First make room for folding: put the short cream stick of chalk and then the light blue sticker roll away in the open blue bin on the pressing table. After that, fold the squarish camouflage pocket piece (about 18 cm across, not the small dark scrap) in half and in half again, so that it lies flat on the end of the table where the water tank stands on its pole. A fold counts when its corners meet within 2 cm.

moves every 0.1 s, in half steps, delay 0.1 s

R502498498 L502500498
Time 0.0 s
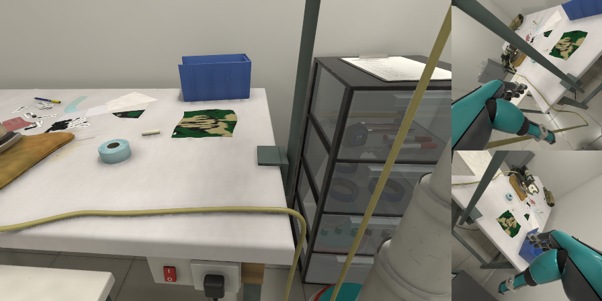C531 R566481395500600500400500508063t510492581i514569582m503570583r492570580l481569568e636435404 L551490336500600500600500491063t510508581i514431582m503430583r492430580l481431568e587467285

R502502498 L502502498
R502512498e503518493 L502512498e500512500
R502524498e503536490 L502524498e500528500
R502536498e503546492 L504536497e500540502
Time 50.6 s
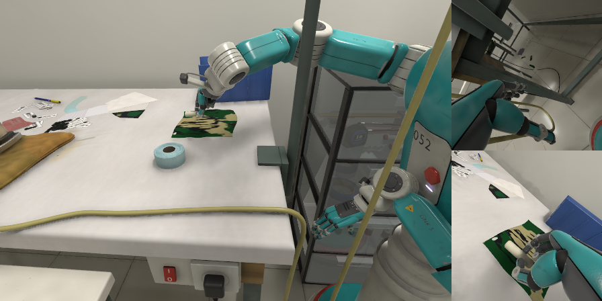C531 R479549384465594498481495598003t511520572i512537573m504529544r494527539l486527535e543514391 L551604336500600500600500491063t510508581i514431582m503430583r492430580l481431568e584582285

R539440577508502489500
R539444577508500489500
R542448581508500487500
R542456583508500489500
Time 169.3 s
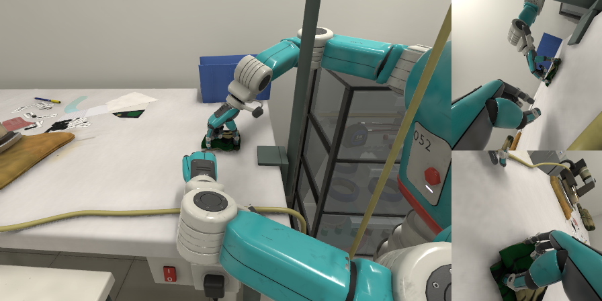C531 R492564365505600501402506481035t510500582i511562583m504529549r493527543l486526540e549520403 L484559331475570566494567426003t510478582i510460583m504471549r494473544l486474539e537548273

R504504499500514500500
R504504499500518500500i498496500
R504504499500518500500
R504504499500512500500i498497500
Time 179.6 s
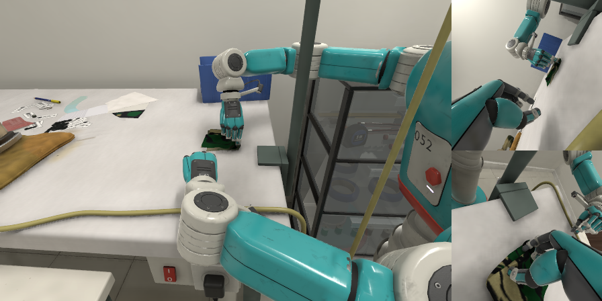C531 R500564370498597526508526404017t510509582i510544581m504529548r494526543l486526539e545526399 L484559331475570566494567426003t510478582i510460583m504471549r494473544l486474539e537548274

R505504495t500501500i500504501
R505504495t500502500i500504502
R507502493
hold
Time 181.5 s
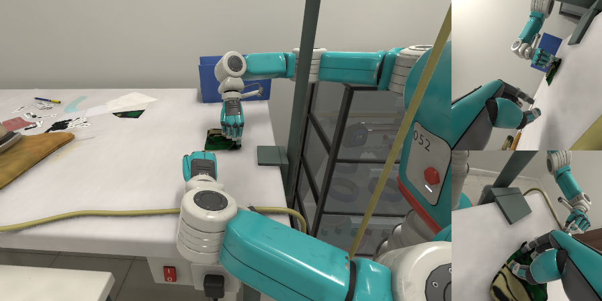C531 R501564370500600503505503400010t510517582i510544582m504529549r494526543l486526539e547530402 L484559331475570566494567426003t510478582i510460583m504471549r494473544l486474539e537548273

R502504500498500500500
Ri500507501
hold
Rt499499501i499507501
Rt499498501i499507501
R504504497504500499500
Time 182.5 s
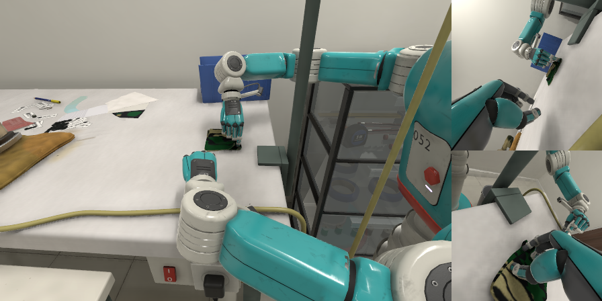C531 R500564370500600505504505400015t510514582i510547582m504529549r494526543l486526539e547530402 L484559331475570566494567426003t510478582i510460583m504471549r494473544l486474539e537548273

R505502503498504500500t500495500i500511501
R504504501t500499500
Rt501502500i500509500
hold
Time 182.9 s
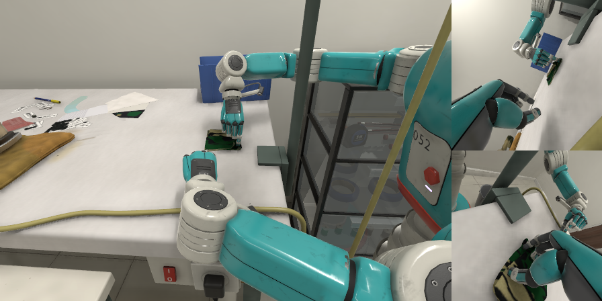C531 R501564371500600504502504400020t509509582i510551583m504529549r494526543l486526539e548530403 L484559331475570566494567426003t510478582i510460583m504471549r494473544l486474539e537548273

hold
hold
hold
R504502497500500500500t500499500
R504504497498500500500
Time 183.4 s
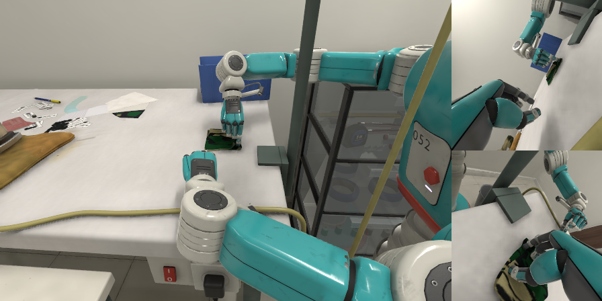C531 R501564371500600504502504400020t510511582i510553583m504529549r494526543l486526539e548530403 L484559331475570566494567426003t510478582i510460583m504471549r494473544l486474539e537548273

R504504499496500499500t500497500i500509499
R502504502496502499500
R503504504t500495500i501510499
R505504505500502500500t500494500i500501500
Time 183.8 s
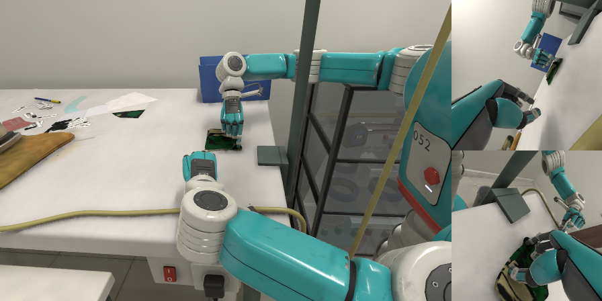C531 R501564371500600501501501400025t510511582i510562582m504529549r494526543l486526539e548531403 L484559331475570566494567426003t510478582i510460583m504471549r494473544l486474539e537548273

R505504505500502500500t500490500i500497501
R503504506t501489500
R503504506500502500500t501488499i500497500
Rt501489499
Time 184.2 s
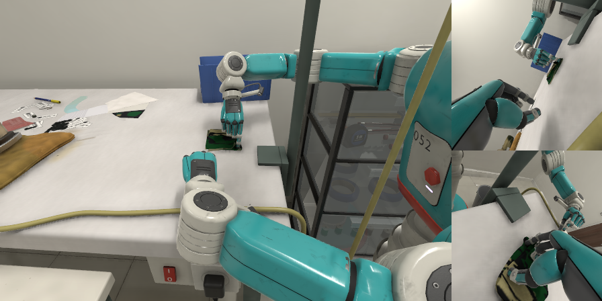C531 R501564372500600501500501400029t510506582i510560583m504529549r494526543l486526539e548531404 L484559331475570566494567426003t510478582i510460583m504471549r494473544l486474539e537548273

R505504503
Rt500509501i500491501
Rt501521499i501482500m500500498r500500498l500500499
Rt502531495i503472496l500500498
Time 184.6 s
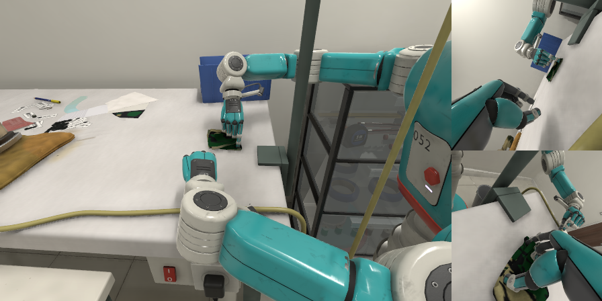C531 R501564372500600501500501400022t510509582i510554583m504529548r494526543l486526538e549531404 L484559331475570566494567426003t510478582i510460583m504471549r494473544l486474539e537548273

Rt502531492i503472494m500500498
Rt501519494i502481494m500500498r500500498
Rt500505499i500495499m500500498l500500498
Rt500501501i500499500m500500498r500500498
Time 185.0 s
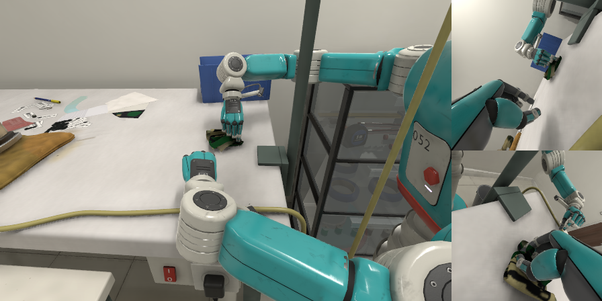C531 R501565372501600501500501400000t511527579i511538580m504529546r494526541l486526537e549531404 L484559331475570566494567426003t510478582i510460583m504471549r494473544l486474539e537548273

Rt500500501m500500498r500500498
Rt500499502i500501501m500500498l500501499
Rt500497502i500502501r500501499
Ri499503501m500500501r500501500l500500501
Rr500501501
Rt499496501m500500502r500500502
Rm500500502r500500502l500500502
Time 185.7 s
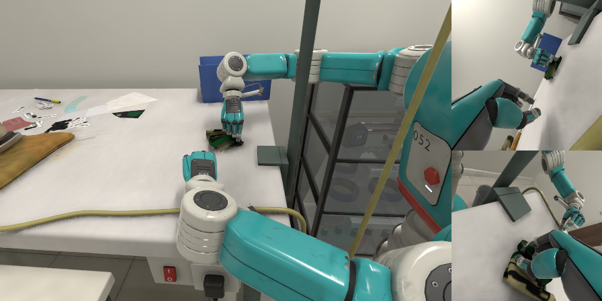C531 R501564372500600501500501400000t510527580i510540581m504529545r494527540l486526536e549531404 L484559331475570566494567426003t510478582i510460583m504471549r494473544l486474539e537548273

Ri500502501m500500502r500500502
R504504499504500501500m500500502
R504504499508500501500t500496502
R506504499t500495502m500500501r500499501
Rt499492501i499505501m500500502r500499502l500499501
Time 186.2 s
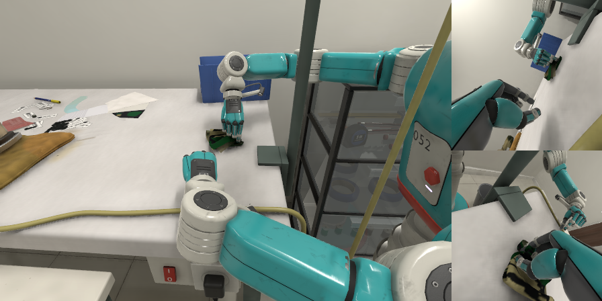C531 R501564372500600504500504400000t510526581i511540581m504528547r494527542l486526538e549530404 L484559331475570566494567426003t510478582i510460583m504471549r494473544l486474539e537548273

Rt500491501i499506501l500499502
Rt500488501i499509501
R506504499t500488502i499510502
R508504499498500500500t500485501i499514501
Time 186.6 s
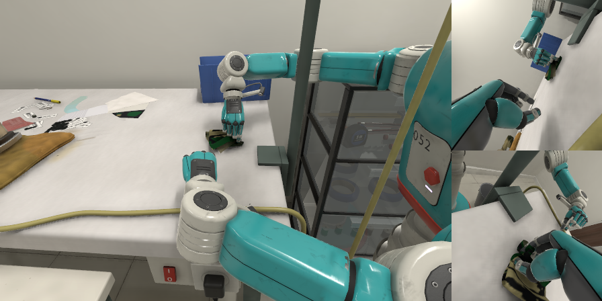C531 R501564372500600505500505400005t510520581i510541581m504528549r494526543l486525539e549530404 L484559331475570566494567426003t510478582i510460583m504471549r494473544l486474539e537548273

R506506499496500501500t501486501i500514502
R506506499t501485500i500517501
R506506499498500498500t501487500i500517501
R506504499496500499500t501489500i500519500
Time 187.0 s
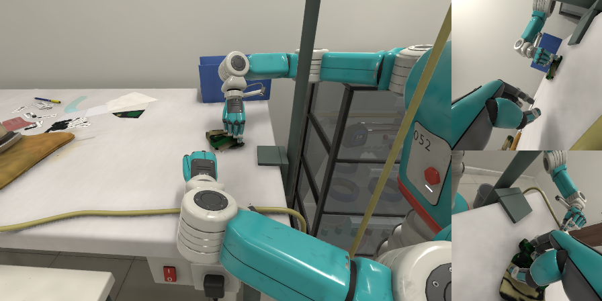C531 R502564372499600503500503400021t510507582i510547582m504528549r494526543l486525540e549531405 L484559331475570566494567426003t510478582i510460583m504471549r494473544l486474539e537548273

Rt501494499i500519499
Ri501518499
Rt500499500i500503500
Rt500503501i500492501l501501499
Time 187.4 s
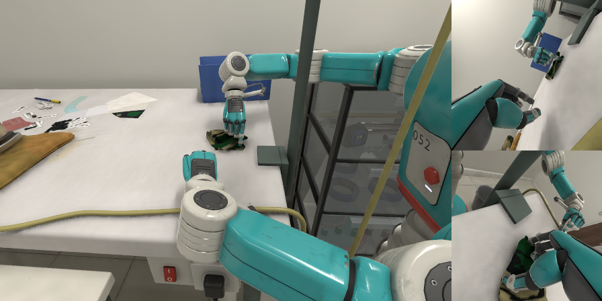C531 R502564372500600501500501400037t510499581i510563582m504528549r494526543l486525540e550531405 L484559331475570566494567426003t510478582i510460583m504471549r494473544l486474539e537548273

Rt500504501i500488500m500500499r500500499
Rt500505501
hold
hold
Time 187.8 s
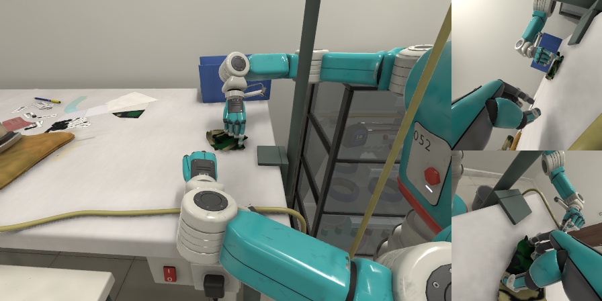C531 R502564372500600501500501400033t510500582i510556582m504529548r494526543l486526539e550531405 L484559331475570566494567426003t510478582i510460583m504471549r494473544l486474539e537548273

hold
hold
R504496499
R504488499i500498500
R500476500t500502500i500503501m500500501r500500501
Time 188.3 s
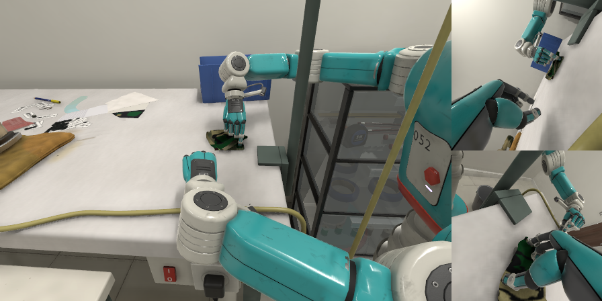C531 R502563372500600501500501400027t510503582i510552582m504529548r494526543l486526539e550531405 L483559331475570566494567426003t510478582i510460583m504471549r494473544l486474539e537548273

R498468500i500506501l500500501
R494464499i500505500
R492464499
R494476499
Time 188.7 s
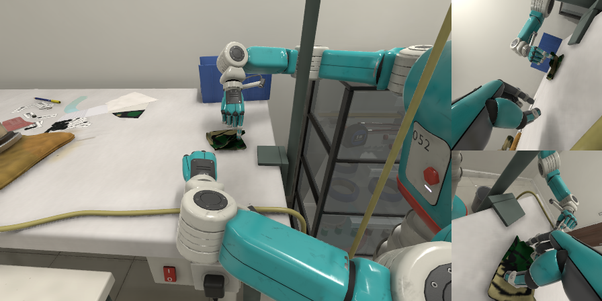C531 R500557372500600501500501400030t510503582i510558583m504528549r494526544l486526539e548528403 L484559331475570566494567426003t510478582i510460583m504471549r494473544l486474539e537548273

Ri500501500
R504498499
hold
R504500497500504500500t500505500i500495500
R503500493506516497500
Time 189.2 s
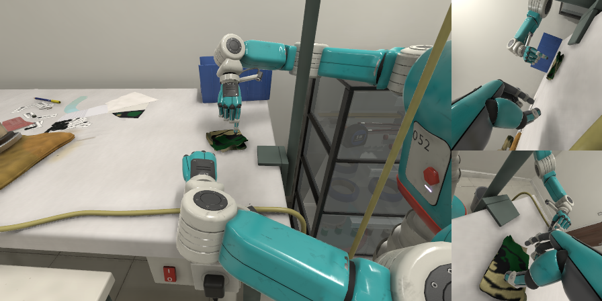C531 R499555372500600501499501400029t510504582i510558583m504528549r494526544l486526539e547527403 L484559331475570566494567426003t510478582i510460583m504471549r494473544l486474539e537548273

R501502490511528494500i500495500
R500500488511534494500t500501500i500498500
R500500488511536494500t500501500i500498500r500500499l500500499
R500502488513536494500t500501500i500498500r499500500
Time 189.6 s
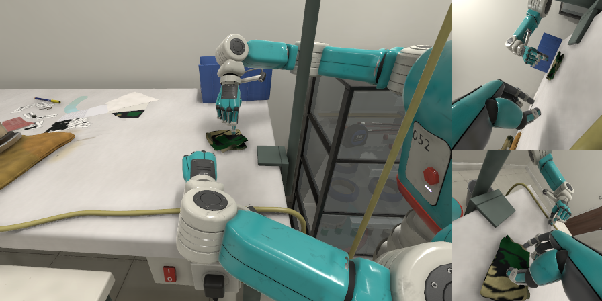C531 R499556371505600507479508403023t510508582i510553583m504528549r494526544l486526539e548526403 L484559331475570566494567426003t510478582i510460583m504471549r494473544l486474539e537548273

R500502488513536494500r500500499
R498500488513536494500i500501500r500500501l500499501e495486491
R498500488511536494500i500501500e490484487
R500500488511536494500
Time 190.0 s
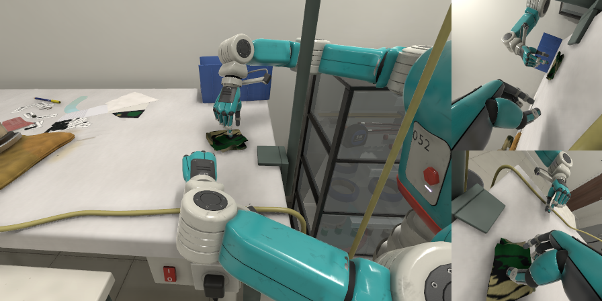C531 R498556368514598515452520415022t510509582i510553583m504528549r494526544l486526540e548523402 L484559331475570566494567426003t510478582i510460583m504471549r494473544l486474539e537548273

R500502488513536494500
R498502488513536494500
R498502488513534494500
R500506488511532494500
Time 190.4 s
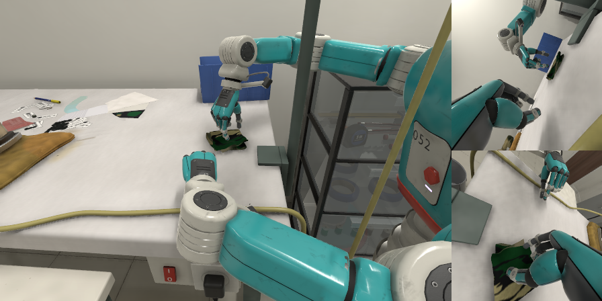C531 R498557366523595520433530433022t510509582i510553583m504528549r494526544l486525540e546521400 L484559331475570566494567426003t510478582i510460583m504471549r494473544l486474539e537548273

R501510490511530494500
R499516490509522493500
R499520492507512493500
R501514496
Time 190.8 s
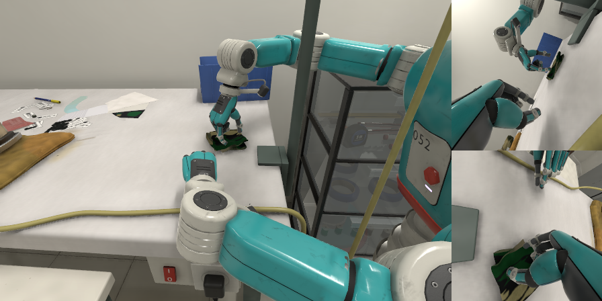C531 R497559364530593522424537446022t510509582i510553583m504528549r494526544l486525540e543521396 L484559331475570566494567426003t510478582i510460583m504471549r494473544l486474539e537548273

R502506500502502498500
hold
hold
hold
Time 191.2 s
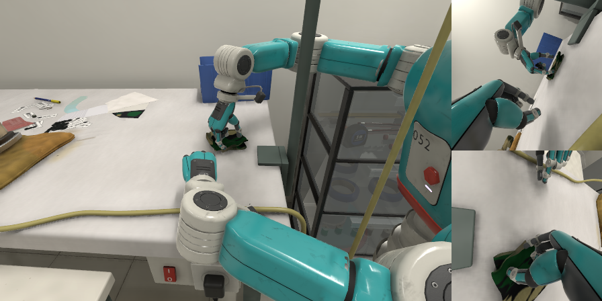C531 R497561364532592523424540448022t510509582i510553583m504528549r494526544l486525540e543521395 L484559331475570566494567426003t510478582i510460583m504471549r494473544l486474539e537548273

R504504497500498498500
R504508497501498496500
R504508497
R502504500
R500504500500502500500
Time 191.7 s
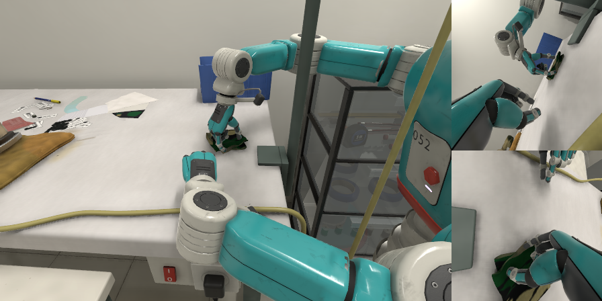C531 R497562363534591524426541448021t510509582i510552582m504528549r494526544l486525540e542522394 L484559331475570566494567426003t510478582i510460583m504471549r494473544l486474539e537548273

R496502503500506500500
R494500503500510500500i500503501
R494500503500510500500
R494500503500510500500i500505500
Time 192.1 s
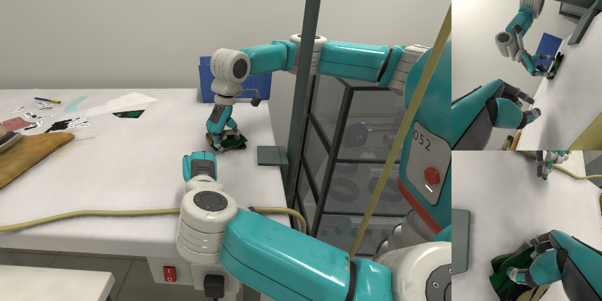C531 R495562363535591522423541451020t510509582i510550583m504528549r494526544l486525540e542522393 L484559331475570566494567426003t510478582i510460583m504471549r494473544l486474539e537548273

R494502503502510500500i499506500
R494502503502510500500
R496500503500508500500i499507500
R498500502i499508500
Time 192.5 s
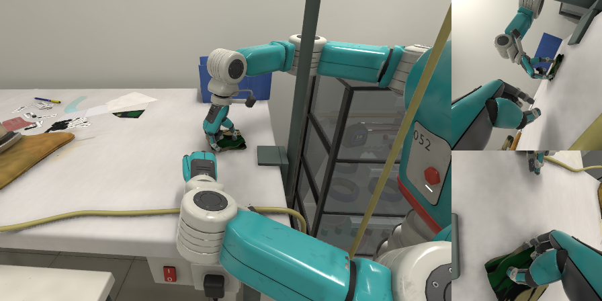C531 R493562364537591520420542457020t510509582i510549583m504528549r494526544l486525540e541522391 L484559331475570566494567426003t510478582i510460583m504471549r494473544l486474539e537548273

R500500502500502500500i499508500
Ri499508500
Ri499508500
Ri499509500
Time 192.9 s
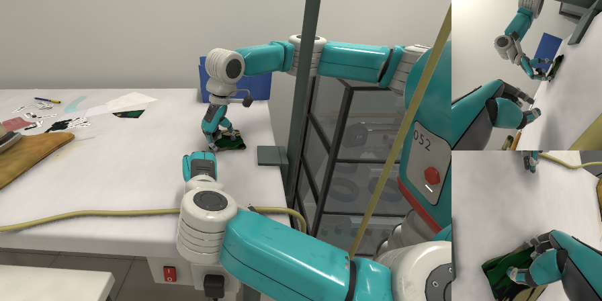C531 R493562364537591519419542458021t510509582i510551582m504528549r494526544l486525540e541522391 L484559331475570566494567426003t510478582i510460583m504471549r494473544l486474539e537548273

R504502501498500502500
R506504501494500513500
R508504503490500526500i499509500
R511506505485500533500i499510500
R511506505483500533500
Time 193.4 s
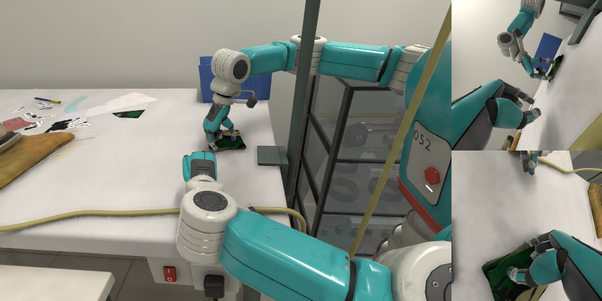C531 R493563364525596514415529456022t510509582i510553583m504528549r494526544l486525540e545523399 L484559331475570566494567426003t510478582i510460583m504471549r494473544l486474539e537548274

R508508503484500531500
R508508501486500528500
R506504501491500520500t500502500i501500500r500500499l500500499
Ri501497500
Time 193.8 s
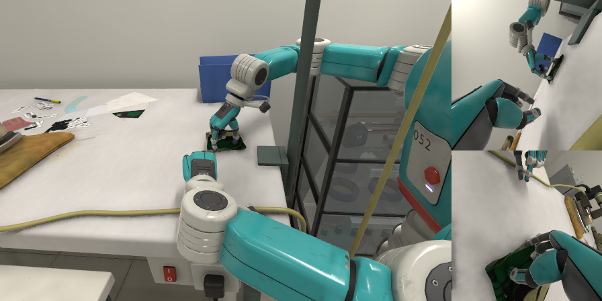C531 R494564364503600502411504454024t510509582i509558583m504528549r494526544l486525540e551526406 L484559331475570566494567426003t510478582i510460583m504471549r494473544l486474539e537548274

R504500499m500500499
hold
Ri500498500l500501499
Ri500498500r500501499
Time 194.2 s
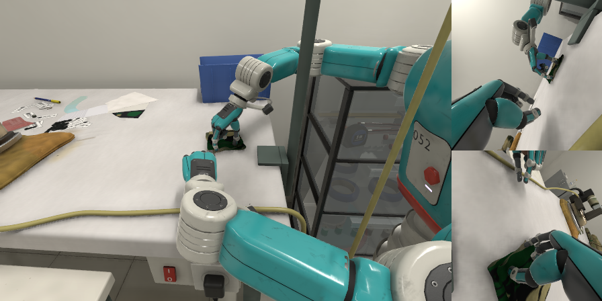C531 R494564364503600502411503454022t510510582i510555583m504528548r494527543l486526538e551526406 L484559331475570566494567426003t510478582i510460583m504471549r494473544l486474539e537548273

Ri500498500
R502504500498500500500
Rt500499500i500499500m500500501r500500501l500500501
R502504500498500502500t500498500i500500501
Rt500495500i500502500
R504504501500502500500i500503500
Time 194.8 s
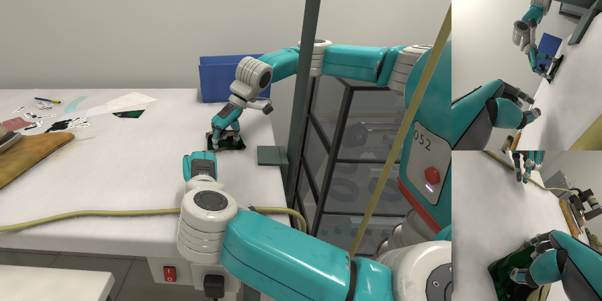C531 R494564364502600500411502454023t510509582i510554583m504528549r494527543l486526539e551527407 L484559331475570566494567426003t510478582i510460583m504471549r494473544l486474539e537548274

R506506501500504500500t500493500i500506500
R508504501500506500500t500492500i500506500
R508504503500506500500t501489500i500508500
R508504503500506500500t501490499i500507499
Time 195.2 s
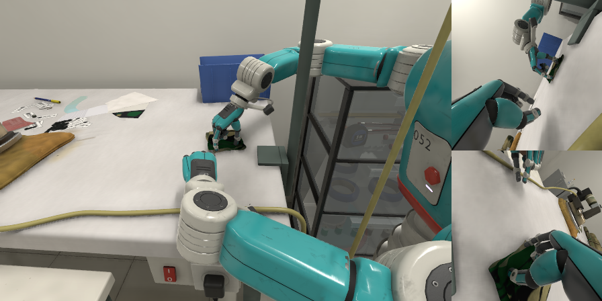C531 R495564364502600500410502457028t509505582i510557583m504528549r494527543l486526539e552526407 L484559331475570566494567426003t510478582i510460583m504471549r494473544l486474539e537548274

R508504501500504500500t501492499i500506499
Ri500505499
R504502501500502500500t502493499
hold
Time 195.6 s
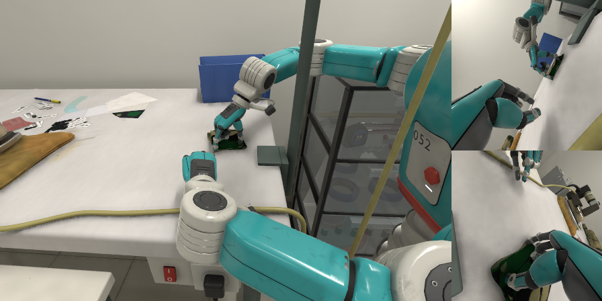C531 R495564365502600500409502459035t509500582i510563582m504528549r494527543l486526539e552526408 L484559331475570566494567426003t510478582i510460583m504471549r494473544l486474539e537548273

Ri500501500
Rt500502501i500497501
Rt500505501i500496501
Rm500500499r500500499
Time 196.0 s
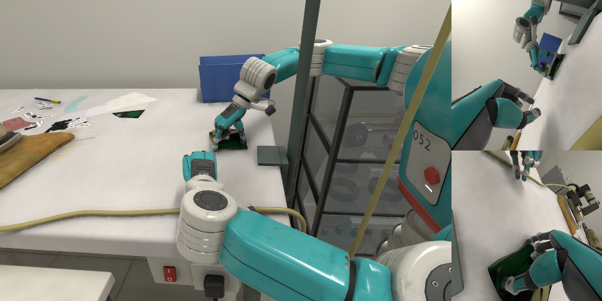C531 R496564365502600500409502460038t510498582i510563583m504529549r494527543l486526539e552526408 L484559331475570566494567426003t510478582i510460583m504471549r494473544l486474539e537548273

hold
Rt500504500
Rl501500499
R502496500
R504486499t500501500i500498500m500500501r500500501l500499500
R502476500t500499501i500501500l500500501
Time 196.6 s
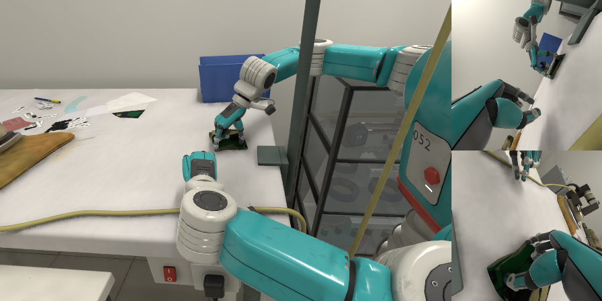C531 R495563365502600500409502460033t511501582i510561583m504528548r494527542l486526538e552526408 L483559331475570566494567426003t510478582i510460583m504471549r494473544l486474539e537548273

R502472500l500500501
R498466500502494498500i500501500
R494460501503486495500
R492456501505480491500
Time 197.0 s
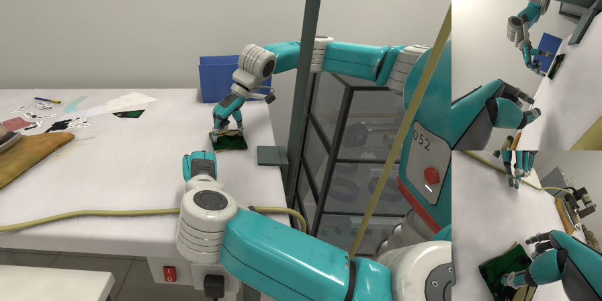C531 R494556365503600502411504455036t510500583i510562583m504528549r494527543l486526539e551523407 L484559331475570566494567426003t510478582i510460583m504471549r494473544l486474539e537548273

R492454501506478489500
R496466501505484493500
hold
R502496500
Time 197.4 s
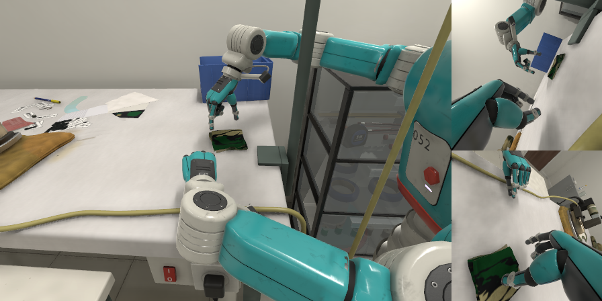C531 R493550366508600506417510446036t510500583i510562583m504528549r494527543l486526539e549520404 L484559331475570566494567426003t510478582i510460583m504471549r494473544l486474539e537548273

R502498500500500500500
hold
R504498499t500496500i500503500 L504496499t500503500i500496500
R504478512497506505500t500493499i500507499 L503478495495500497500t500513500i500487500
R504450528493512509500 L505456491491498495500t500505500i500494500
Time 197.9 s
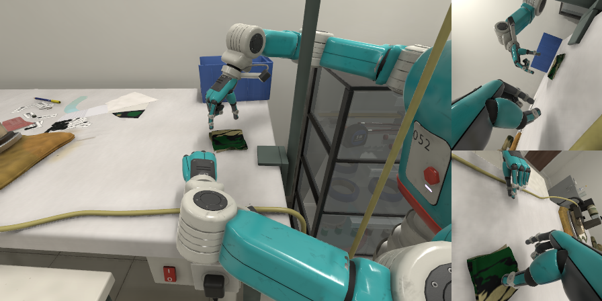C531 R493549366508600505416510446039t510498583i510564583m504528549r494527543l486526539e549520404 L484558331475571566494567426005t510480582i510459583m504471549r494473544l486474539e537547273

R504438540494516513500i500504499 L506444487487496494500t500512500i500488500
R505438546494516515500 L505440481487492492500t500519500i500482500
R508446555494516513500 L504440473486486490500t500521499i500479499e499448476
R511452563494518513500 L505442465484480488500e502450473
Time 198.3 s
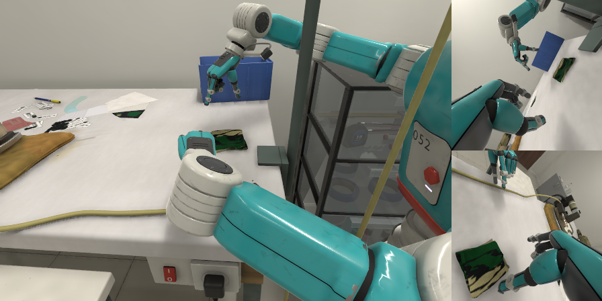C531 R493537375499600500410499456046t510493581i510569582m504528549r494527543l486526539e555517409 L484547327476578558501560420033t510498583i510439584m504471549r494473544l486474539e537537268

R512454569496518513500 L506442457484478486500e506452475
R512456571496516513500 L503442453484476486500e505448481
R513456573496516513500 L503442453484476486500
R512458571496516513500 L506444455484478486500
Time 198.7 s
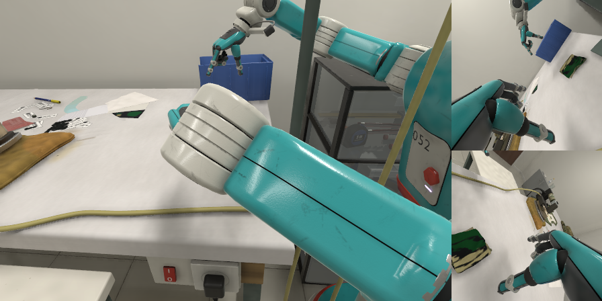C531 R495527390489599496406489468046t510493581i510569582m504528549r494527543l486526539e562516414 L484534318476587544521549415047t510508581i510431582m504471549r494473544l486474539e539527262

R511472547497512510500 L504462469489484492500
R507488517 L502484488
R502498502
hold
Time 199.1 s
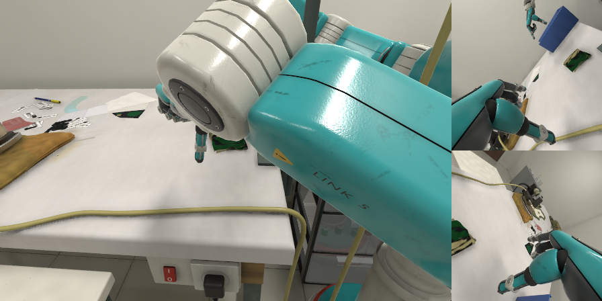C531 R496522398483598495405483474046t510493581i510569582m504528549r494527543l486526539e564516415 L484528312477590536531542415047t510508581i510431582m504471549r494473544l486474539e540523261

L504498499
L504498499500500500500
hold
L504500499
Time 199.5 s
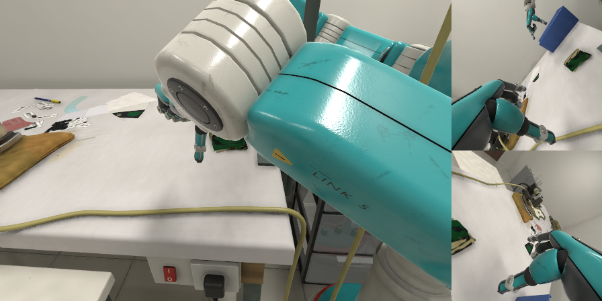C531 R496522398483598496405483474046t510493581i510569582m504528549r494527543l486526539e564516415 L484528312477591536531542415047t510508581i510431582m504471549r494473544l486474539e540523261

hold
hold
hold
hold
